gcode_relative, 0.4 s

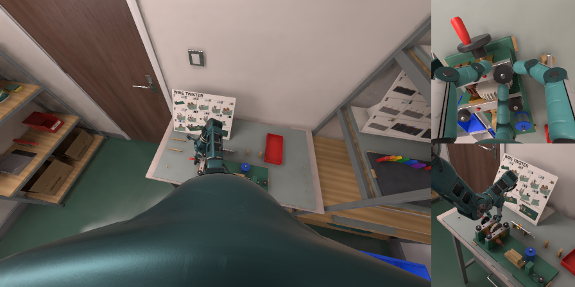R 471 97 125, 0 0 -100, 57 -82 0, 37, tips 0 -27 152, 23 13 153, -24 14 152. Base. Camera 97 4 912, 50 3 -87, 7 -100 0

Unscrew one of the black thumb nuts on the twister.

G91 G1 X-0.8 Y-0.3 Z-1.5 A0.0 B-0.1 C-14.5 S38.6
